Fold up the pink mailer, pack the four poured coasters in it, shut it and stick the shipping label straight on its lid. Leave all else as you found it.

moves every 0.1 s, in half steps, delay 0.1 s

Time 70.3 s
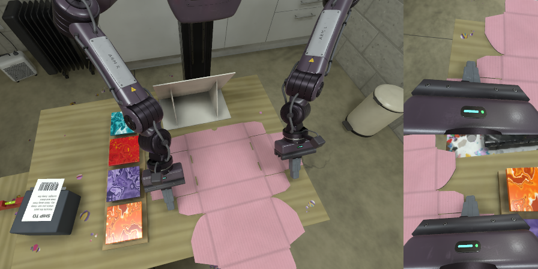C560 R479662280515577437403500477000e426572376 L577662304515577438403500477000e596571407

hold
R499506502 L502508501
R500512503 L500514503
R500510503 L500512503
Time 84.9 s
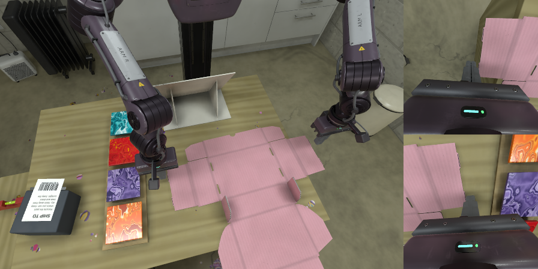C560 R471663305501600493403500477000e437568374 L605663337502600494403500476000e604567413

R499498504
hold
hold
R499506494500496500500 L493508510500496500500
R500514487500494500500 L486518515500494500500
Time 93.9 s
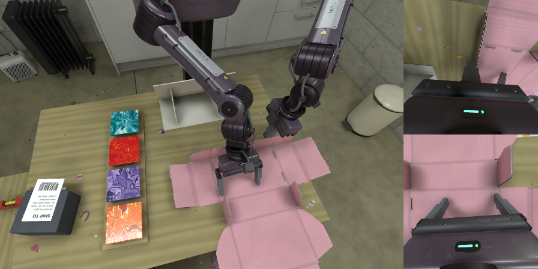C560 R532665296513587453404500473110e472578376 L557654333477597494526500403000e592567405

L508534466
L507538475
L505540484
L504542491
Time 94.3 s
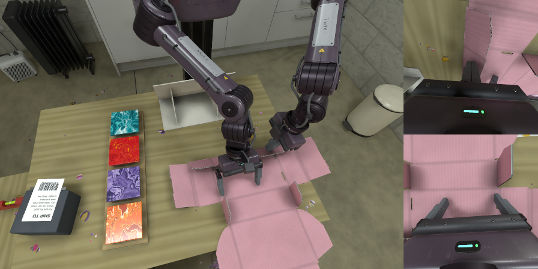C560 R532665296513587453404500473110e472578376 L558659327476597493527500404000e586572402

L504540495
hold
hold
hold
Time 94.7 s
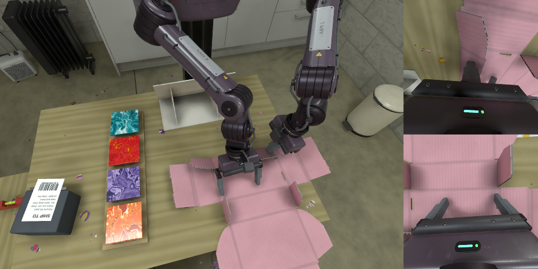C560 R532665296514587452404500473110e472579376 L558660326476597492527499404000e585572402

hold
hold
hold
hold
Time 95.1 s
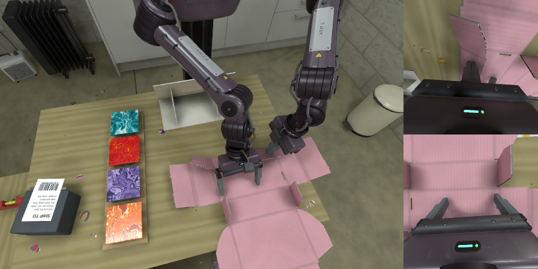C560 R532665296514587452404500473110e472579376 L558660325476597492527499404000e585573402

hold
hold
hold
hold
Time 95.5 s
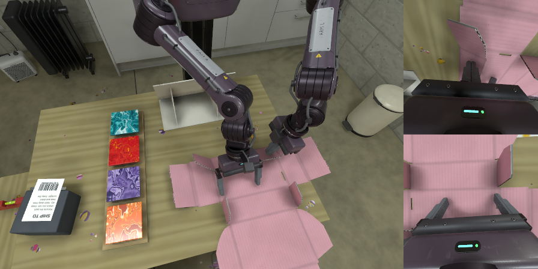C560 R532665296514587452404500473110e472579376 L558660325476597492527499404000e585573402

hold
hold
hold
hold
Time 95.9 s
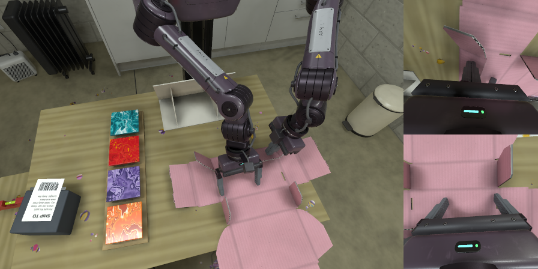C560 R532665296514587452404500473110e472578376 L558661325476597492527499404000e585573402

hold
hold
hold
hold
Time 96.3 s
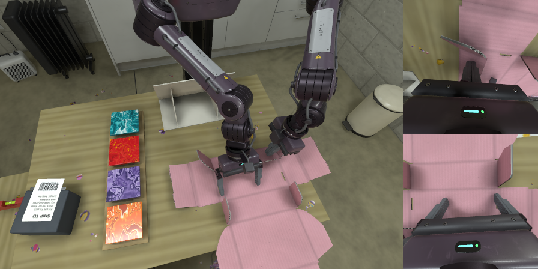C560 R532665296514587452404500473110e472578376 L559661325476597492527498404000e585573402

hold
hold
hold
hold
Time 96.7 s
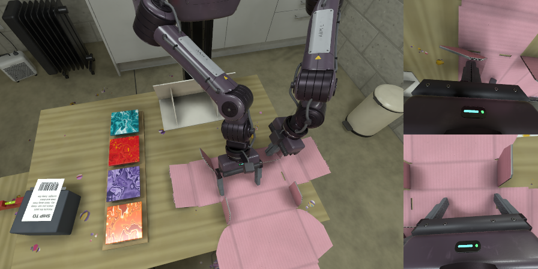C560 R532665296514587453404500473110e472578376 L559661325476597492527498404001e585573402

hold
hold
hold
hold
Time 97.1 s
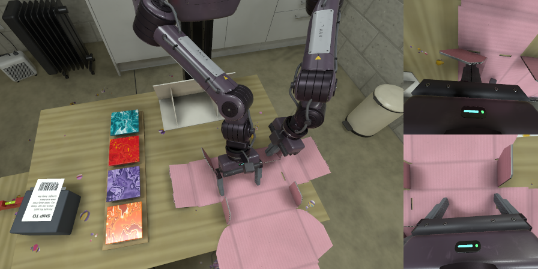C560 R532665296514587453404500473110e472578376 L559662325477597492527498404001e585573402

hold
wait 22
L502514507504502498500
L504494505504506498500
L507472508504508501500
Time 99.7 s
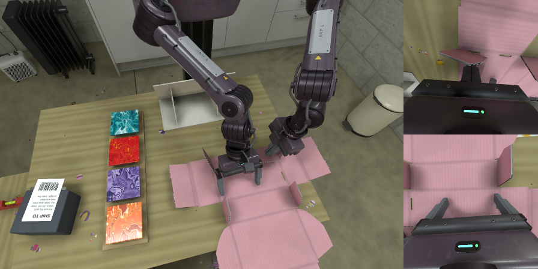C560 R532665296514587453404500473110e472578376 L559661325477597492525498403001e584572402

L504464518503506500500
R495546514 L497464533
R496526509509498504500 L490472546502500494500
R498500503508502503500 L486476547504500488540e525466517
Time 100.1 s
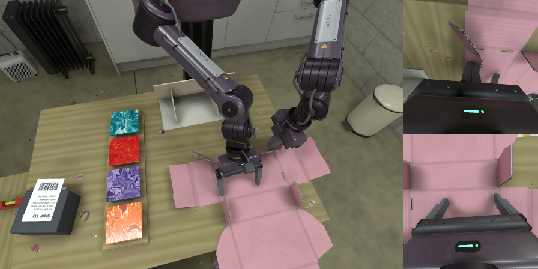C560 R532665296513587453404500473110e473578376 L559654331478597495522500402000e593567406

R496468505 L480464530502500491540
R492432514503502500460 L474454508501500496540
R475410536512502497460 L461468495501500498540
R455412556523500493460 L450490487501500498538
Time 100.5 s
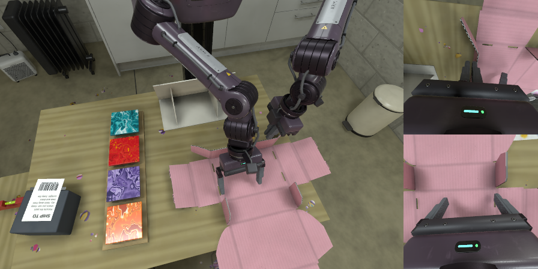C560 R532655297512590457403501474110e466569374 L554646335483598496522500402019e591561406

R434436570530500490500 L466502489
R421464583532500491460 L486508495
R420484595532500491460 L500524497
R422496602530500490460e394496510 L504542495
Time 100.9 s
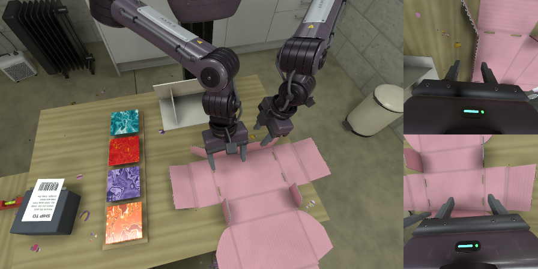C560 R517643313519595477404513476070e442561374 L548647332484599497522500402050e586562403

R430510605531500489460 L504550495
R443520598530498490460 L502546497499500502460
R467518560519498495460 L503528500499500502460
R490506523508500499460 L504508501498500499460
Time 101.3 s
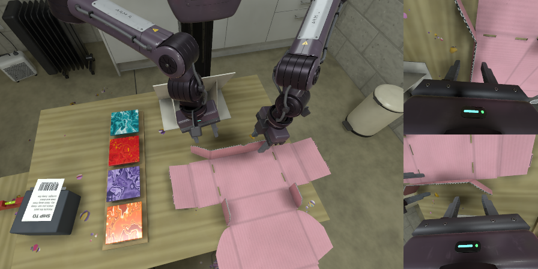C560 R504645332526597495405524479045e426563377 L549656331483599497522500402050e585567402

R501502508502500501469 L503500502
R502500504 L502500504500500500461
hold
hold
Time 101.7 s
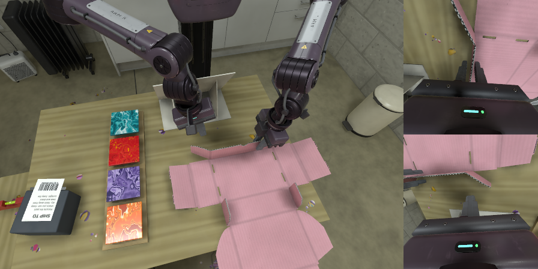C560 R503645335526597498405525479000e424563377 L549657330483599496522500402004e584568402

hold
hold
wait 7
R503500502 L501500506
hold
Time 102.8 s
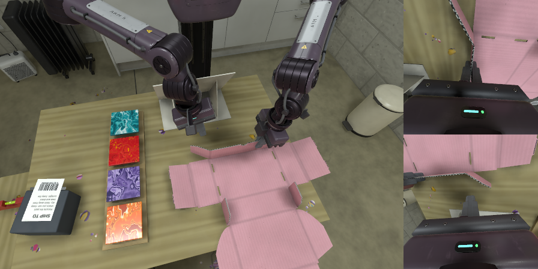C560 R503645335526597498405525479000e424564377 L549657331483599496522500402003e585568402

R502498504
hold
hold
R497534500
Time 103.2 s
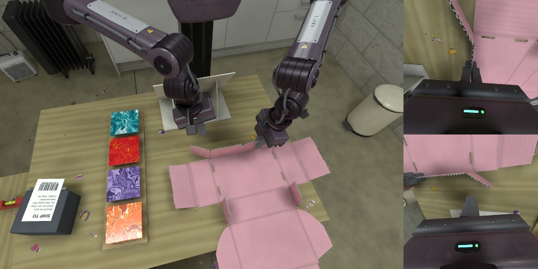C560 R503645335526597498405525479000e424564377 L549657331483599496522500402003e585568402

R496568499
R497578500
R494570498
R480542487
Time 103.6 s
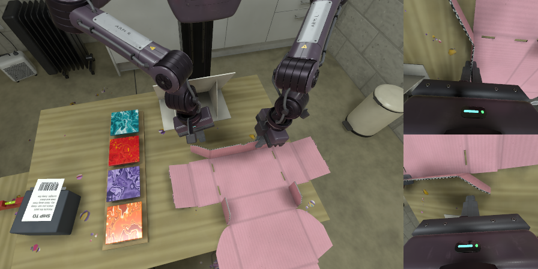C560 R503657335526597498405525479000e425569376 L549657331483599496522500402003e585568402

R466512472497500498500
R466498449490502497500
R474496432485504496500
R490496434485504496500e514498495
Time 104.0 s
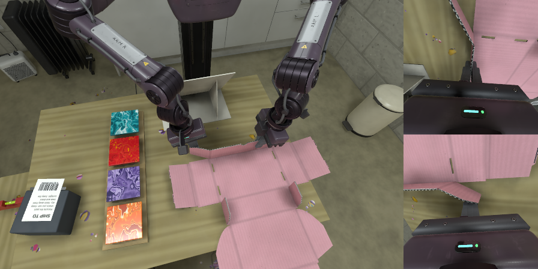C560 R496663326528596493406526479000e423572377 L549657331484599496522500402003e585568402

R508498443487504497500
R526496449496502499500
R541498456506498502500
R557498465509496504500
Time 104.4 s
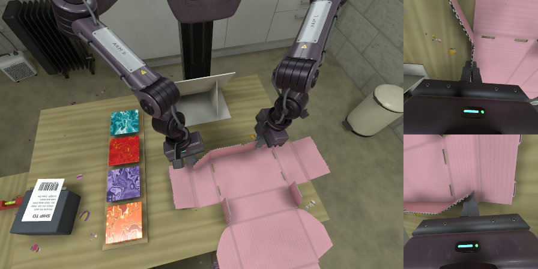C560 R497663314529595487406526479000e429572375 L549657331484599496522500403003e585568402

R567498481510498503500
R565498497513498503500
R559498512513496503500
R553498526510496503500
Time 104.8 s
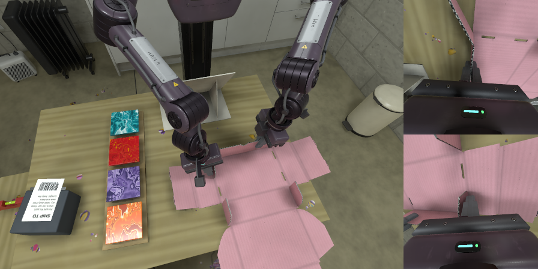C560 R512663308527596499406526479000e458575373 L549657331484599496523500403003e585568402

R545498537510498503500
R533500543
R523500543502500501500
R509500537
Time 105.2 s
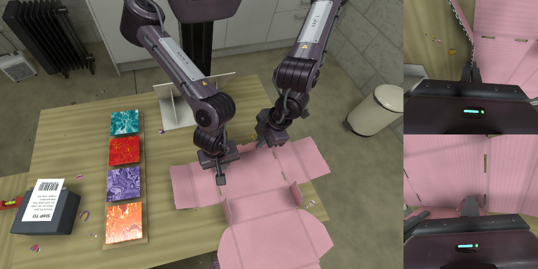C560 R521663314525597505406526479000e464575374 L549657331484599496522500402003e585568402

R503498530
R499498517
hold
hold
